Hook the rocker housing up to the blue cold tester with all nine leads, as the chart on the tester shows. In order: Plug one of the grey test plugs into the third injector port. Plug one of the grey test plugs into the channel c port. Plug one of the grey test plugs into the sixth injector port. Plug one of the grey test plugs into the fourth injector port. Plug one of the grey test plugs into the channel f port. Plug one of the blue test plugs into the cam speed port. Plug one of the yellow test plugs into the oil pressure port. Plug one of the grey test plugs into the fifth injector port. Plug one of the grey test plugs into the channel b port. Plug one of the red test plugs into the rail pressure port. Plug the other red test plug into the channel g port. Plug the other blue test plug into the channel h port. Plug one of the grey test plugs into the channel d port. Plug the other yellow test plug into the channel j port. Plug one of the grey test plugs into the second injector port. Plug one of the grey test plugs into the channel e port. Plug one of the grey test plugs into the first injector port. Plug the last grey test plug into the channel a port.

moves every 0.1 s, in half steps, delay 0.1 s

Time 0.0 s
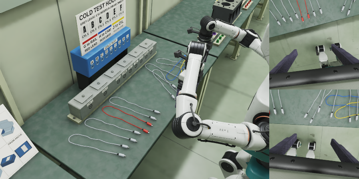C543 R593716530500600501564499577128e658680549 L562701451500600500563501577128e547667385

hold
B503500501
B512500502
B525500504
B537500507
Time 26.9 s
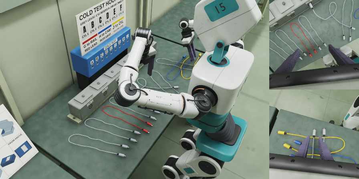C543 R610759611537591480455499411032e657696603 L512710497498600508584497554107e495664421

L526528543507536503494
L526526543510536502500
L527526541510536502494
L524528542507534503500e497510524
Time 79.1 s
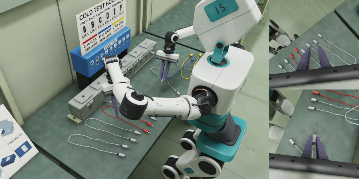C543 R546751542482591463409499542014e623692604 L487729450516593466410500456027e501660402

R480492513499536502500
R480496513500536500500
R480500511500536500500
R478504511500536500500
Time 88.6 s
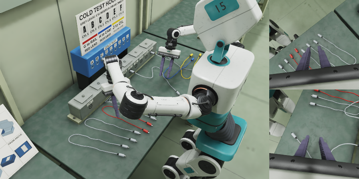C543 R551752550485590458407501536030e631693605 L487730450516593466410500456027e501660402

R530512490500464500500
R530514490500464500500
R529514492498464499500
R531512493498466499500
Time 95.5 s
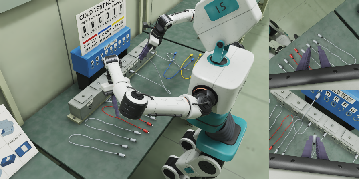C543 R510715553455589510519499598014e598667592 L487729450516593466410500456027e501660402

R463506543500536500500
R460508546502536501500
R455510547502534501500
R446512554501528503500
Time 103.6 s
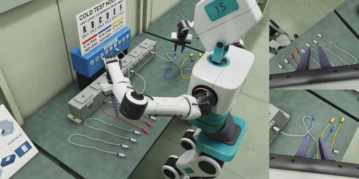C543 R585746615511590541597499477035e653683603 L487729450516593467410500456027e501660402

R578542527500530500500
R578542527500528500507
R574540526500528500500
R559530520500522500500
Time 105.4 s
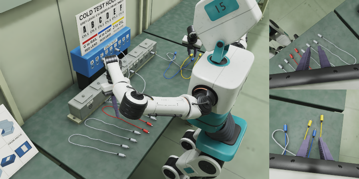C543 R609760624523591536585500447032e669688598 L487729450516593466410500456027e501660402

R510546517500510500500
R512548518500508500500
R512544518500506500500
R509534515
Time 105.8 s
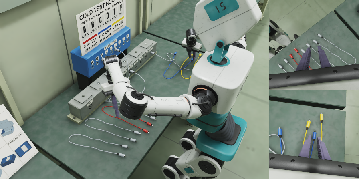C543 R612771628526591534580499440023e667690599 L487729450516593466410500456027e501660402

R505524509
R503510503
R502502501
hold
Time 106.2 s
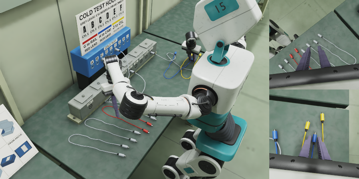C543 R613775630526591533580499440023e666690599 L487729450516593466410500456027e501660402

hold
R500500500500500500478
hold
hold
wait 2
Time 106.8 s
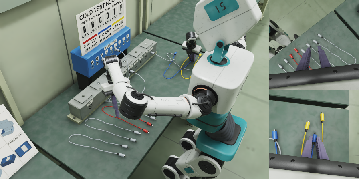C543 R613775630526591533580499440014e667690599 L487729450516593466410500456027e501660402

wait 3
R495478496499498502500
R489454491497494501500
R478436480497488501500
R464430471497482501500
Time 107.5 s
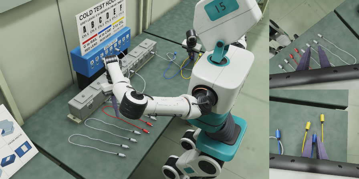C543 R612770629525591533581499442014e668689599 L487729450516593466410500456027e501660402

R451438461498476499500
R441448454498472499500
R435454452500470500500e457480515 Le502500501
R434456450500470500500
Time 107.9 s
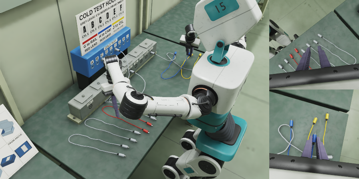C543 R602756621518592536590499457014e664688600 L487729450516593466410500456027e501660402

R434454450500470500500
R434456450498470499500
R431462451498468499500
R430470450500468500500
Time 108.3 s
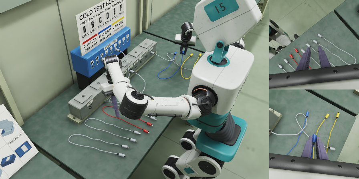C543 R587746610509591539598499479014e653683603 L487729450516593466410500456027e501660402

R429482447499468502500e438476505
R427492445499466502500e436478502
R426498442500464500500e433484501
R425502440498464499500e431488496
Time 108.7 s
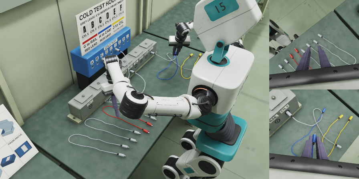C543 R571742598499591541600499504014e639678605 L487729450516593466410500456027e501659402

R427502440497466501500e434490493
R429500441499466502500e437492492
R429502441499464502500e436494487
R427504440499464502500e436496483
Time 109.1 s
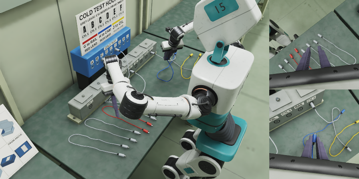C543 R555742585489592539595498531014e623675603 L487729450516593466410500456027e501659402

R428502438499466502500e437496481
R430502439499466502500e439498480
R431508442500466500500e442502479
R427512445500466500500e443506475
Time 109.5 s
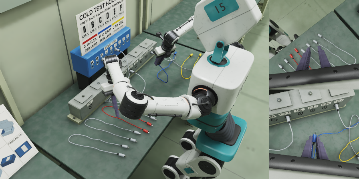C543 R539743572479592534584499555014e609674599 L487729450516593466410500456027e501660402

R423522450499470502500e444512473
R423532456499472502500e446518474
R423538462499474502500e448522473
R425538466499476502500
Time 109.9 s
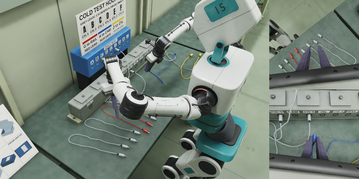C543 R522747561472592528568498573014e595677593 L487729450516593466410500456027e501660402

R442530472499480502500
R462518482499486502500
R481510493
hold
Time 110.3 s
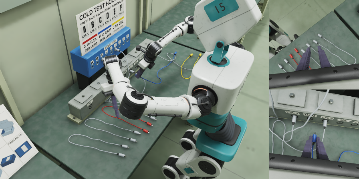C543 R509754554468592523557499582014e587681588 L487729450516593466410500456027e501660402

hold
hold
hold
hold
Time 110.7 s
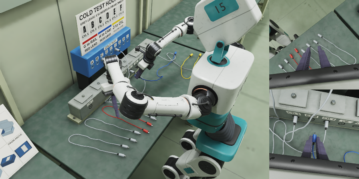C543 R508754554468592523556499583014e587681587 L487729450516593466410500456027e501660402

hold
hold
hold
hold
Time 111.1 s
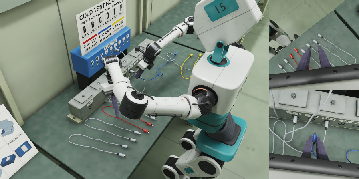C543 R508754554468592523556499583014e587681587 L487729450516593466410500456027e501660402

hold
hold
hold
hold
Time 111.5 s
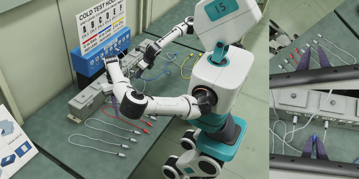C543 R508754554468592523556499583014e587681587 L487729450516593466410500456027e501660402

hold
hold
hold
hold
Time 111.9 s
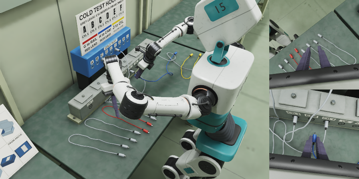C543 R508754554468592523557499582014e587681587 L487729450516593466410500456027e501660402

hold
hold
hold
hold
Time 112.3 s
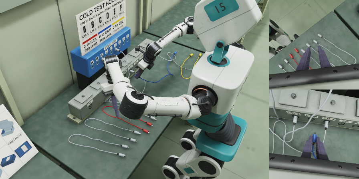C543 R508754554468592523557499582014e587681587 L487729450516593466410500456027e501660402

hold
hold
hold
hold
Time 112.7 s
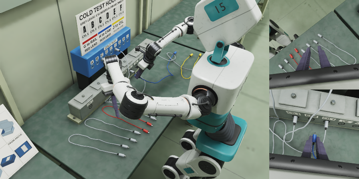C543 R508754554468592523557499582014e587681587 L487729450516593466410500456027e501660402

hold
hold
hold
hold
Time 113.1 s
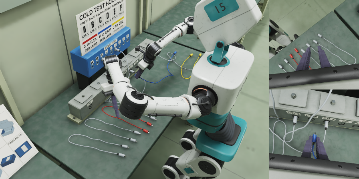C543 R508754554468592523557499582014e587681587 L487729450516593466410500456027e501660402

hold
hold
hold
hold
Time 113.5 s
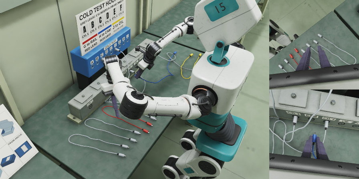C543 R508754554468592523557499583014e587681587 L487729450516593466410500456027e501660402

hold
hold
hold
hold
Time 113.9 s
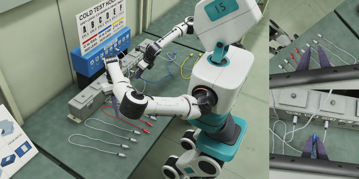C543 R508754554468592523557499582014e587681587 L487729450516593466410500456027e501660402

hold
hold
hold
hold
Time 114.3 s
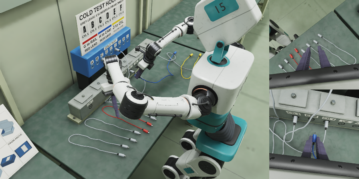C543 R508754554468592523557499582014e587681587 L487729450516593466410500456027e501660402

hold
hold
hold
hold
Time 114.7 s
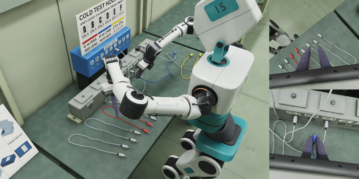C543 R508754554468592523557499582014e587681587 L487729450516593466410500456027e501660402

hold
hold
hold
hold
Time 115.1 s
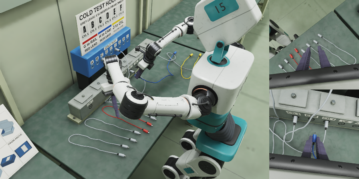C543 R508754554468592523557499582014e587681587 L487729450516593466410500456027e501660402

hold
hold
R491506501502500501500
R480512501501500503500
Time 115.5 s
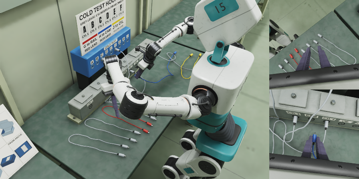C543 R508754554468592523557499582014e587681587 L487729450516593466410500456027e501660402

R471516501501500503500
R464518505501500503500
R463516507501500503500
R464512509501500503500
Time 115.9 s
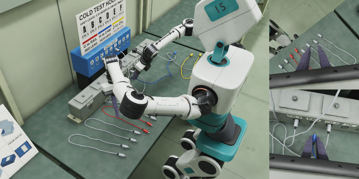C543 R502758555466591524557499582014e583684585 L487729450516593466410500456027e501660402

R471508508501500503500
R481504505
R491500501
hold
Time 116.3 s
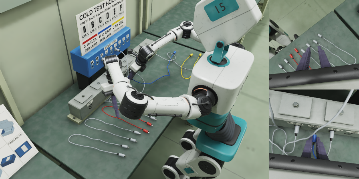C543 R496760556465590525557499582014e580686582 L487729450516593466410500456027e501660402

hold
hold
R493498506
R485498509501500503500
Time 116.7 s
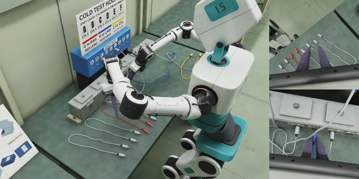C543 R496760557465590525557499582014e580686582 L487729450516593466410500456027e501660402

R486500507e494494493
R491500505
R494498504
R494498504
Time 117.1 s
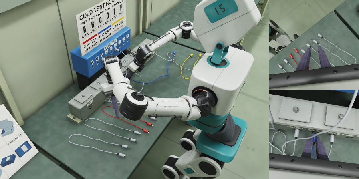C543 R493760558464590525556499583014e580685581 L487729450516593467410500456027e501661402

R494498504
R493498506
R491498505
R491498505
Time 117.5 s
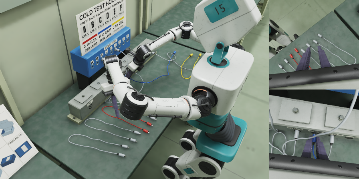C543 R492760558465590525556499583014e579685581 L487729450516593467410500456027e501661402

R491498505
hold
hold
R490498509
R487498512
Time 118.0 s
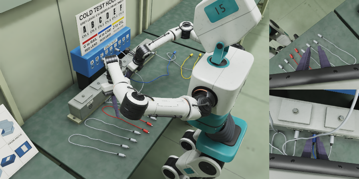C543 R492760558465590525557499582014e579686580 L487729450516593466410500456027e501661402

R485500511
R485500511
R487500510
R487500510
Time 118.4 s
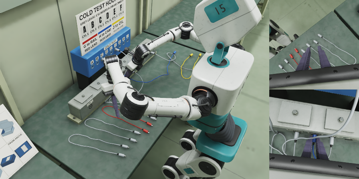C543 R491760559466591525556499583014e579686580 L487729450516593466410500456027e501661402

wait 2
R491500507
R494500504
R499500502
R500498500
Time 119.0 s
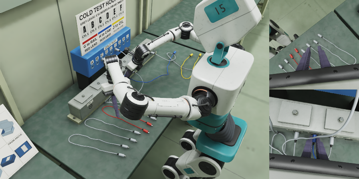C543 R491760559465590525557499582014e579686580 L487729450516593466410500456027e501661402

R501498498
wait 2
R501498498500500500514
R501498498500500500513
hold
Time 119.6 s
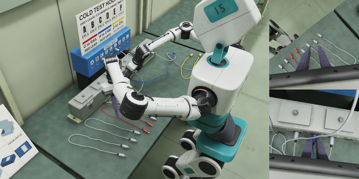C543 R491760559465590525557499582014e579686581 L487729450516593466410500456027e501661402

hold
hold
R501502503
hold
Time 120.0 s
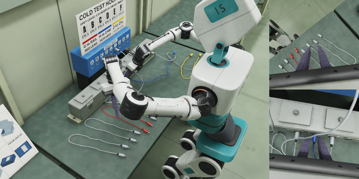C543 R491759559464590525556499583027e579686580 L487729450516593466410500456027e501661402

hold
hold
R509480495
R520458493
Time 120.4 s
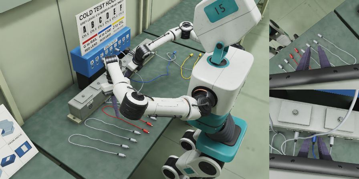C543 R492759559465590525557499582027e579686581 L487729450516593466410500456027e501661402

R536442497500506500500
R550440505500512500500e527460519
R562454523501520498500e535464525
R572470540501528498500e543476532
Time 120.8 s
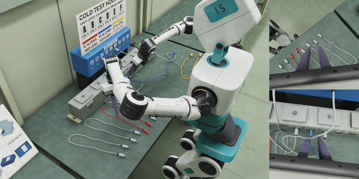C543 R503746560466590529563499577027e586678586 L487729450516593466410500456027e501661402

R577480549498530499500e550482535
R580482552498530499500
R580484552499532497500
R579482549499532497500
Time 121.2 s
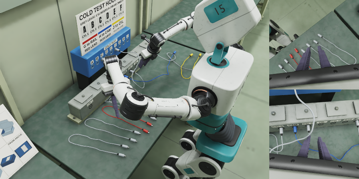C543 R518742570472590534577500563027e595675592 L487729450516593466410500456027e501661402

R579484549499532497500
R579486551499532497505e555488524
R579490551501532498500
R579494551501532498500
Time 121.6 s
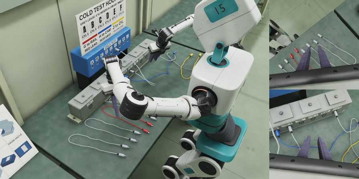C543 R535739580481590538590500543027e607673598 L487729450516593466410500456027e501660402

R578506553499532497496
R574516556499534497500
R571524559501534498500
R567524559501532498508e556512512
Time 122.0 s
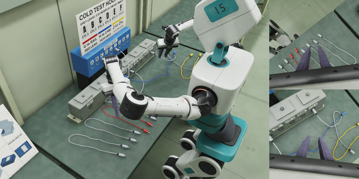C543 R552741592492591541598500519032e620675603 L487729450516593466410500456027e501660402

R567522559501532498500e557510508
R567520557500534500500
R569520558500534500500
R570520561501532498500
